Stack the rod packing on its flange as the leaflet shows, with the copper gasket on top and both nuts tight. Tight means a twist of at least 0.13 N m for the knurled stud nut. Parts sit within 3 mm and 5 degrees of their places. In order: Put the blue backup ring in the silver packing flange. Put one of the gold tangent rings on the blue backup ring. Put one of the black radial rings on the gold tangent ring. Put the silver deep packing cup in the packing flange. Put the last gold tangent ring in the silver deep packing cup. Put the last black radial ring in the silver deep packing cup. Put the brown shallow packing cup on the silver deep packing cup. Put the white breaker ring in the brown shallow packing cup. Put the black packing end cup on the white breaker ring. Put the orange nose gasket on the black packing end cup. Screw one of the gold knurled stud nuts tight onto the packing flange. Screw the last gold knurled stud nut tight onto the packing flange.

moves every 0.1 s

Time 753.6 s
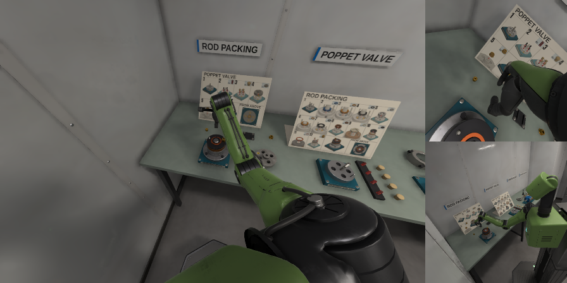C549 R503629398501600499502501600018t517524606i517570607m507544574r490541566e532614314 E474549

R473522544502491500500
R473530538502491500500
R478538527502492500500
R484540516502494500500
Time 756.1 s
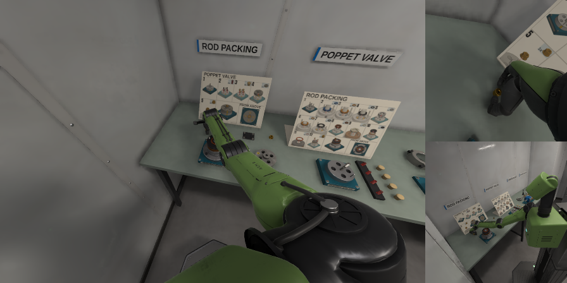C549 R490661415500600501484499599018t517524606i517570607m507544574r490541566e520601322 E474549

R502500499t500505500i500495500
R502500499
Ri500495500
Rt500501500i500495500
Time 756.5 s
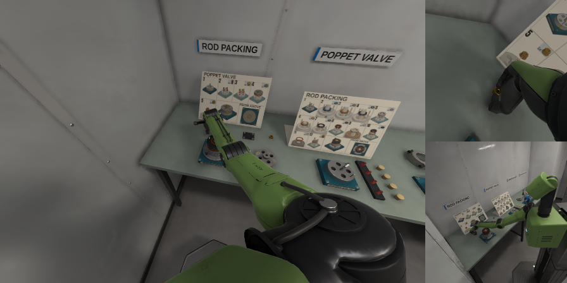C549 R490661415501600501485499599009t517529606i518563608m507544574r490541566e520602322 E474549

Rt500502500i500495500
Rt500503500i500495500
Rt500504500i500497500
Rt500501499i500498499
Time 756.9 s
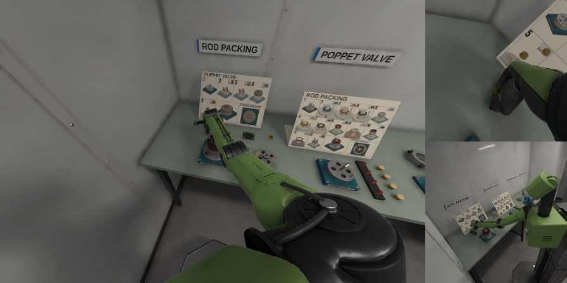C549 R490661415501600501485499599006t517531607i518560609m507544574r490541566e520602322 E474549

Rt501504498i501495497m500500497r500500497
Rt501506496i502493495
R500495500m500500497r500500497
R499487499t500507497i501491496m500500497r500500497
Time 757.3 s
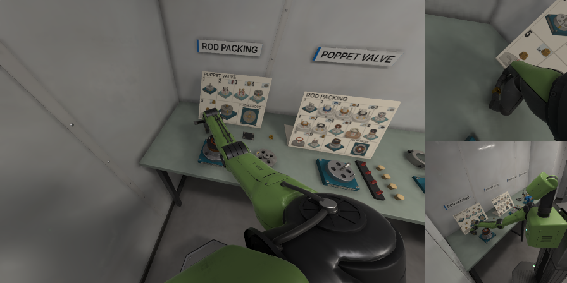C549 R490660415501600501485499599005t518532606i519560608m507544571r490541563e520602321 E474549

R498473499m500500497
R498462497500501500500m500500497r500500497
R499453489m500500497r500501497
R500451478
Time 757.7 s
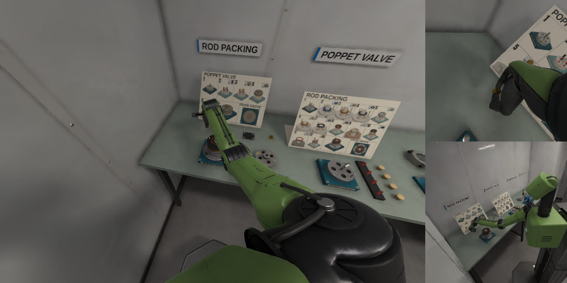C549 R490644412501600501486499599005t518532607i518560608m507544567r490541559e522605320 E474549

R501456465i502491495m500500497r500501497
R503464454
R506474444
R508481439m500501498r500501499
